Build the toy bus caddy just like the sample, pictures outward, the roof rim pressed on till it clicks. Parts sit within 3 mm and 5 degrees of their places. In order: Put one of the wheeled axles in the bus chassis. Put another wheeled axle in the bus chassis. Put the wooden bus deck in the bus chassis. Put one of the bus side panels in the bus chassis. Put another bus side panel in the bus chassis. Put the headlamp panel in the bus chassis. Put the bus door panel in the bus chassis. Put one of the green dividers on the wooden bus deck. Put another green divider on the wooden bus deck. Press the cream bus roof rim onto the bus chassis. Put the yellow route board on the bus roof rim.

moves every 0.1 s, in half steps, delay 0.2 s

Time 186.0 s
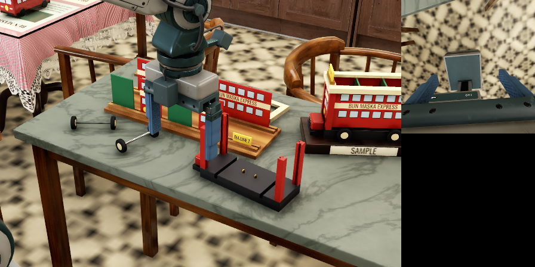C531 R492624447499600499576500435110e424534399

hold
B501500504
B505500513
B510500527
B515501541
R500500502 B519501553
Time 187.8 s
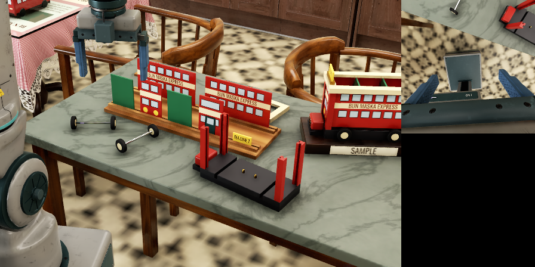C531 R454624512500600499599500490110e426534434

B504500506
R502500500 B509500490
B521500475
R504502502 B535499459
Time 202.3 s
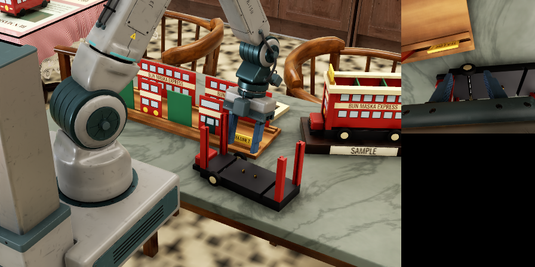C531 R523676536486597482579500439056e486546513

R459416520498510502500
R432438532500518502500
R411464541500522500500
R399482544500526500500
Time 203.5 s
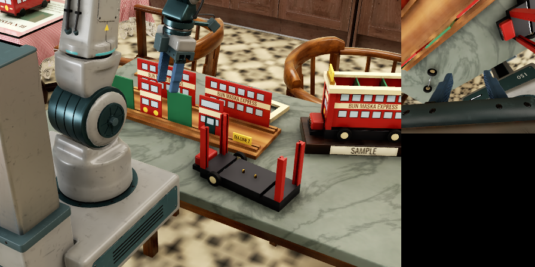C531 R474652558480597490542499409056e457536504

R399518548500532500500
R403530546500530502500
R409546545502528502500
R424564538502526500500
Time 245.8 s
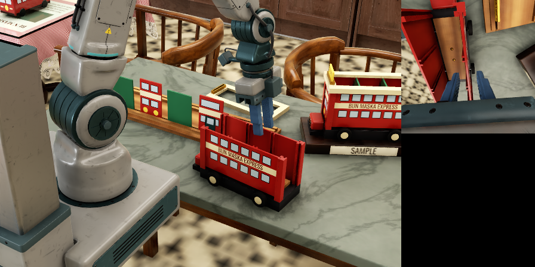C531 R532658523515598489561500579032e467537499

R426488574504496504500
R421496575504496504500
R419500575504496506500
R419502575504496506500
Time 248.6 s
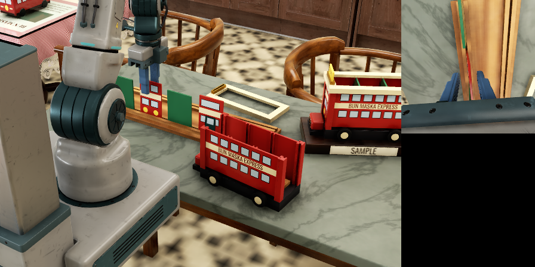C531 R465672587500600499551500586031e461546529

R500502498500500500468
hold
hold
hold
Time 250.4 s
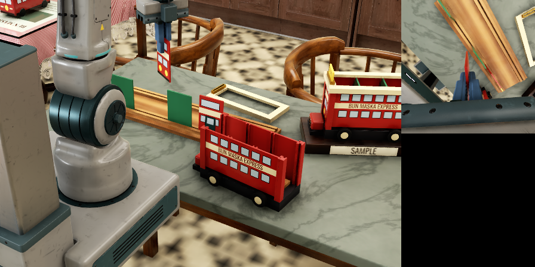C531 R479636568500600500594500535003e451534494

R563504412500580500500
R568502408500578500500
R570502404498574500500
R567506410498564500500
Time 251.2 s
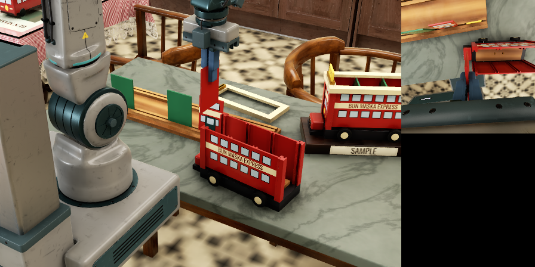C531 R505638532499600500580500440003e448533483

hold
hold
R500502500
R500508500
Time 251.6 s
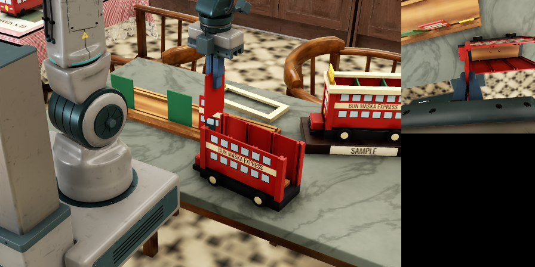C531 R506639531500600500579500438003e448533483

R500512500
R502512500
R502508500
R500504500
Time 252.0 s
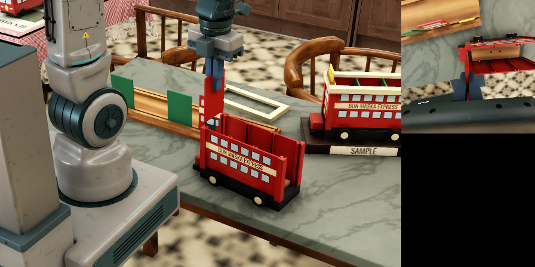C531 R507642531500600500579500439003e449533484

hold
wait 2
R500502500
R500506500
R500510500
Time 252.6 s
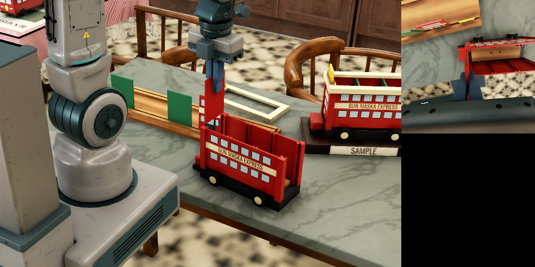C531 R507642531500600500579500439003e449533485

R500514498
R500512498
hold
hold
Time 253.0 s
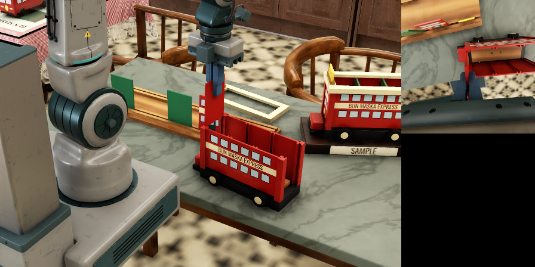C531 R507645531500600500579500439003e450534486

hold
R500508500
R500526502
R502544502
R500558500
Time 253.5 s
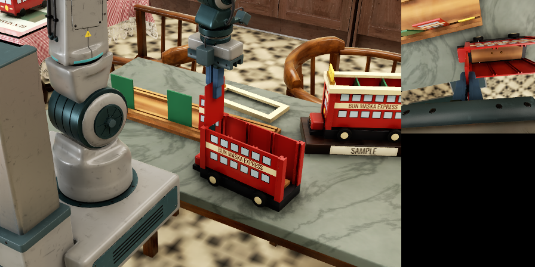C531 R507647531500600500579500439003e452534487

R500566500
R500570500
R500564500
R500550500
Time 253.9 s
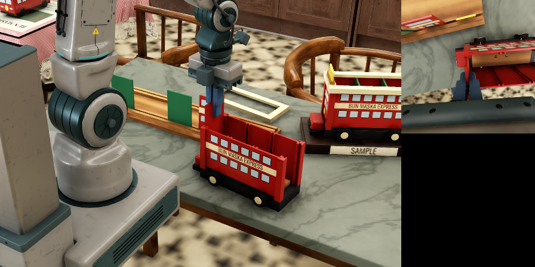C531 R507661531499600500579500439003e460535496

R500536500
R500524500
R500512500
R500504500
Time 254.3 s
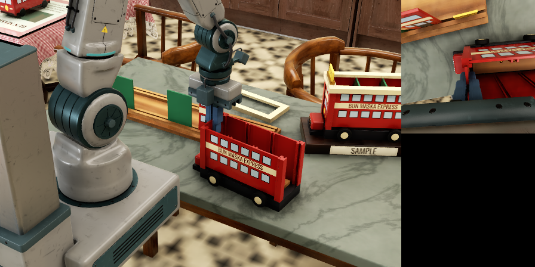C531 R507669531500600500579500439003e466537502

hold
hold
R500502500500500500527
hold
hold
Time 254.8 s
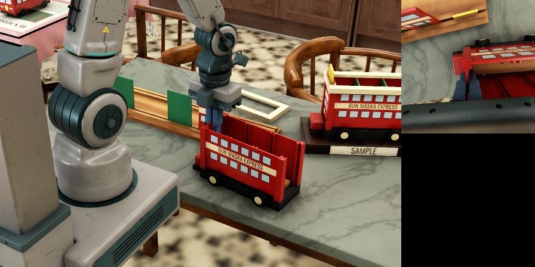C531 R507670531500600500579500439004e466537503

hold
hold
hold
R500480500
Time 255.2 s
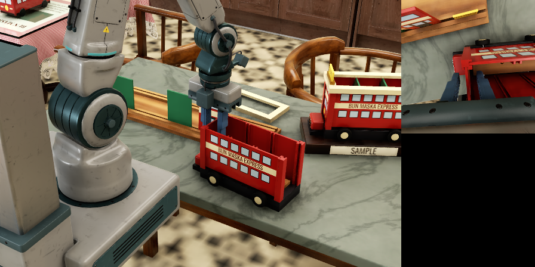C531 R507670531500600500579500439030e466537503

R500460500
R498436504500506500500
R499426512500516500505
R498440530500538500500
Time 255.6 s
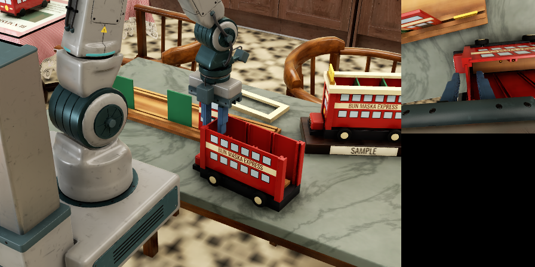C531 R507664531500600500579500438030e460535497

R499464550500558502496
R498484562498570502500
R496494562500576500500
R497498558500576500500
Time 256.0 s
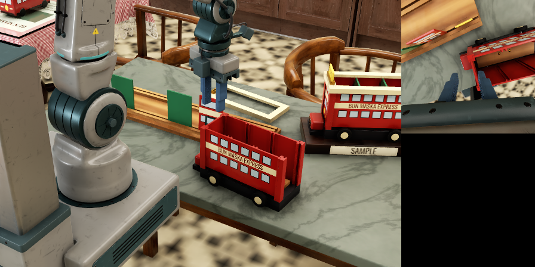C531 R506653539499600500555500417031e457535496

R499500558500576500500
R499504558500576500500
R497506556502576500500
R497514554502570500500
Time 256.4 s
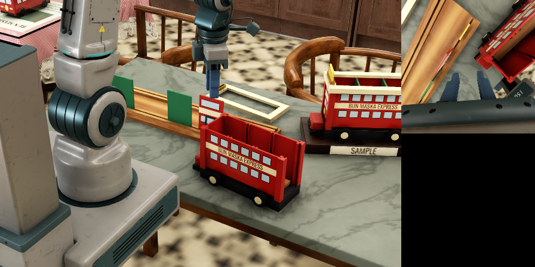C531 R506653551499600500502500400031e460536503

R497520550500562500500
R498526534500544500500
R499524516502526500500
R500516504
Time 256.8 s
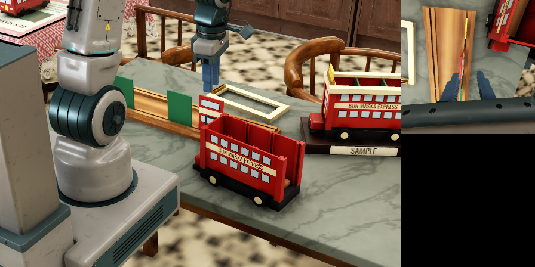C531 R504656561499600500456499410031e463539512

hold
R498500500500500500500
hold
R500500500
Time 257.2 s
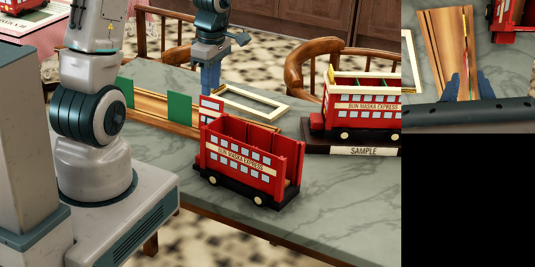C531 R504659563499600501449500414031e463539513

R500502500
R502518500
R502536500
R502552502
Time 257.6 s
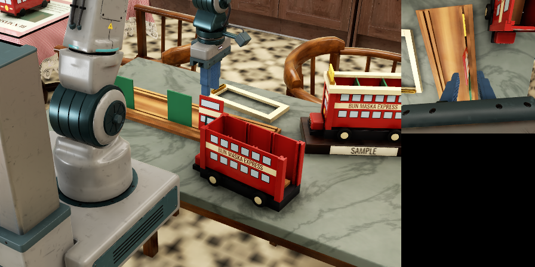C531 R504662562499600501449500414031e464540514

R502558502
R502548500
R502530498
R500514498
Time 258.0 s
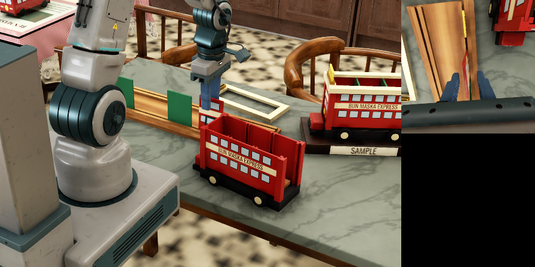C531 R505671563499600500449500414031e468544522

R498504500500498500468
R500500500
hold
hold
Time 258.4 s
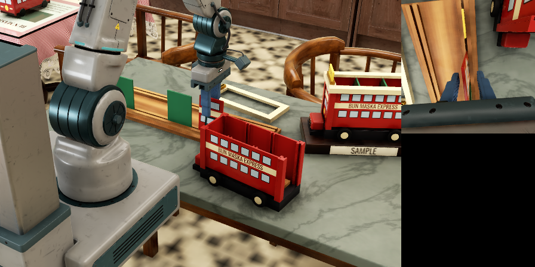C531 R504673563499600500450500414003e469544523

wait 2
R500490500
R500474500
R500448498500494500500
R504420494500482500500
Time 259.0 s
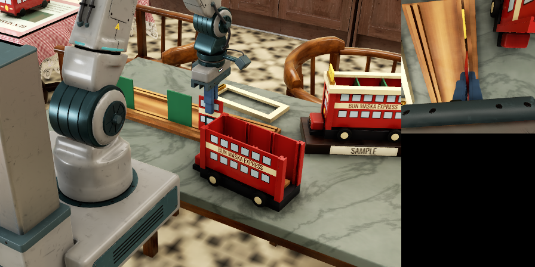C531 R505672563499600500450500414003e468543521

R509408486500472500500
R513410477500468500500
R520422469500466500500
R524432463498464500500
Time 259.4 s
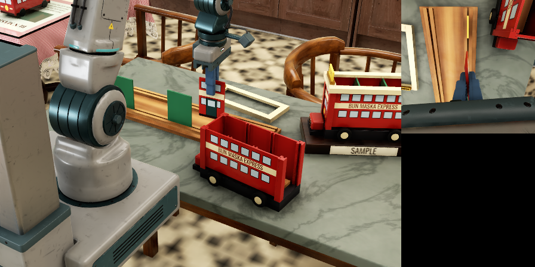C531 R506655561499600501463500407003e462538508

R529444458498464500500
R531454452500464500500
R533464448500464500500
R535472446498464500500
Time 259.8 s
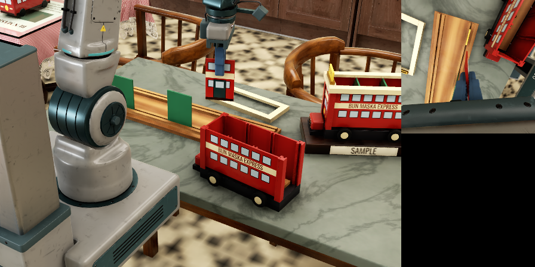C531 R511642553499600500488500401003e459535499

R535480446498464500500
R537486444500466500500
R537490442500466500500
R537494442500464500500
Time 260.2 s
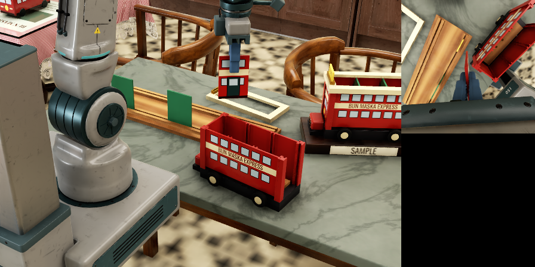C531 R519636541499600500515500401003e457534494

R537498444498464500500
R537500442498464500500
R540500440500464500500
R540500436500464500500
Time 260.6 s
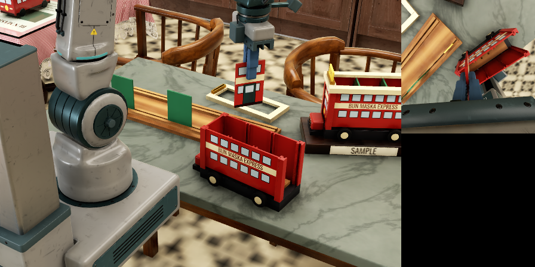C531 R527635529499600500540500408003e459534492

R542500434500464500500
R544500430500464498500
R548506427500466498500
R549516425498466500500
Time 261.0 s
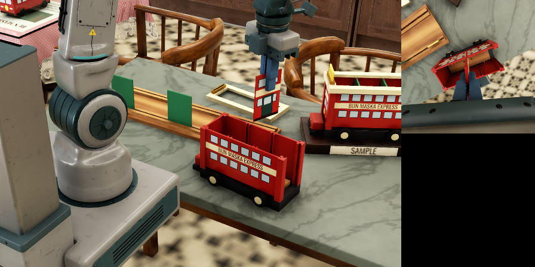C531 R536635516499600500563501422003e462535492

R542524438498472500500
R526528461500484500500
R509522483
R502512494
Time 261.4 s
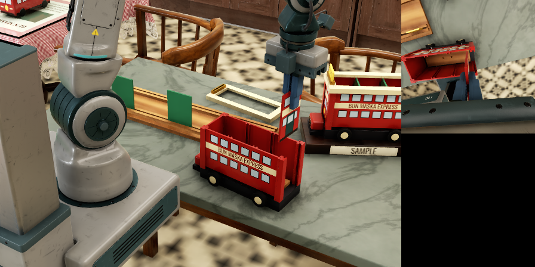C531 R545639502499600499578500438003e469537494

hold
hold
hold
R500502500
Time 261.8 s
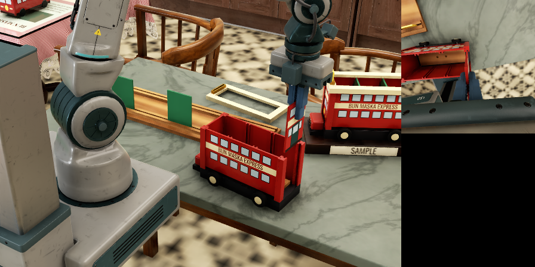C531 R546641501499600499579500438003e470537494

R500508500
R500508498
R500504500
hold
hold
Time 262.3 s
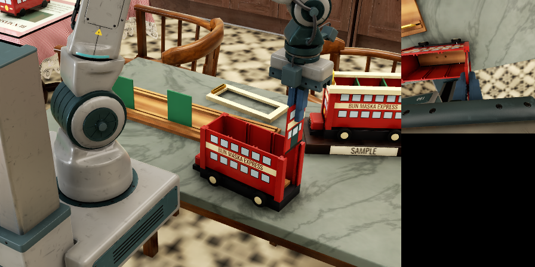C531 R546642501499600500579500438003e471537494

R500502500
R500504498
R500508498
R500512500
R500512500
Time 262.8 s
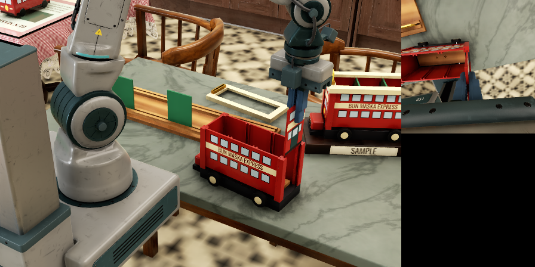C531 R546643501499600500579500438003e471537494

hold
hold
hold
R500508500
R500526500
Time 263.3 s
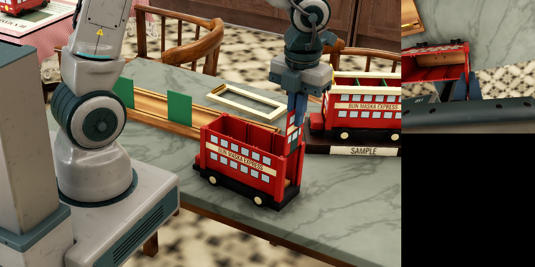C531 R546645501499600500579500438003e472537495

R500544500
R500558500
R500566500
R500570500
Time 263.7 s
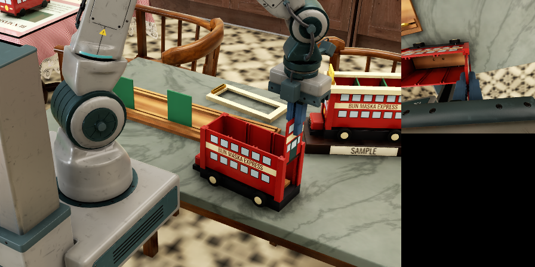C531 R546653501499600499579500438003e477539497

R500562500
R500550500
R500536500
R500524500
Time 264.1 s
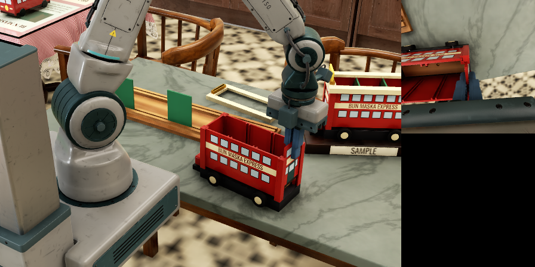C531 R546666501499600499579500438003e485543501

R500514500
hold
hold
R500500500500498500527
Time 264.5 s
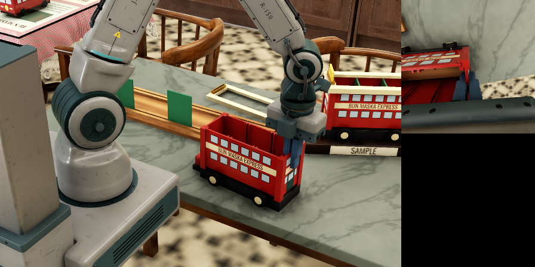C531 R546670501499600499579500438003e488544501

hold
hold
hold
hold
hold
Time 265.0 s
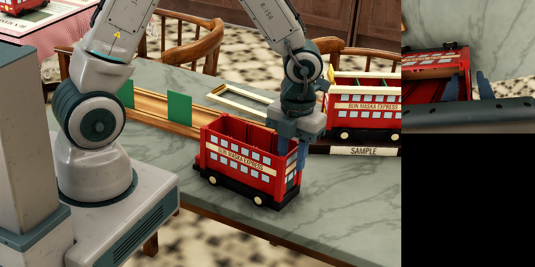C531 R546670501499600499579500439030e488544501

R500490500
R500472500
R498450502
R496432504500502500500
R483432519500508500505
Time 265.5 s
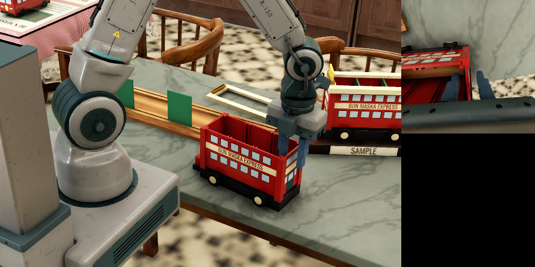C531 R546666501499600500579500439030e484542500

R465450544500518500500
R448472565500528500497
R444488573500534500500
R444496571500536500500
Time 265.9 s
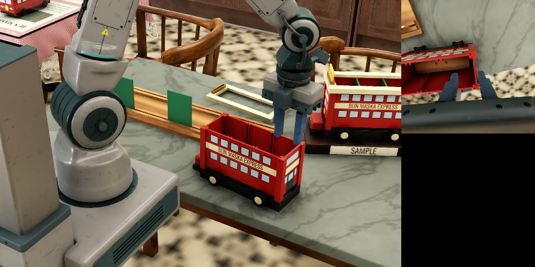C531 R541654507500600500573500432035e472538498

R446498567500536500500
R448500563500536500500
R450500559500536502500
R452500559500536502500
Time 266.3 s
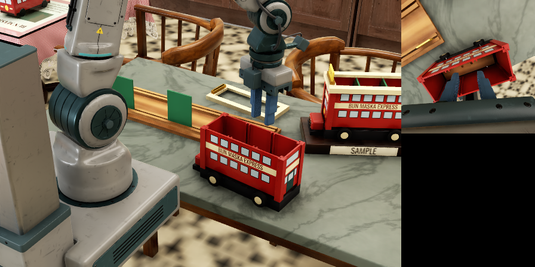C531 R529653521500600499553499415032e464536498

R455500557502536500500
R455500557502536500500
R455500555500536500500
R455500555500536500500
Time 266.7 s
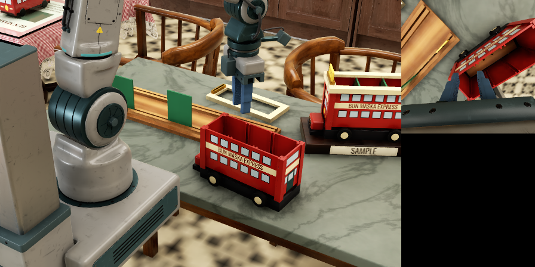C531 R519653533500600500529500404032e461536499

R455500555500536500500
R455500555502536500500
R455500557502536500500
R452500559500536500500
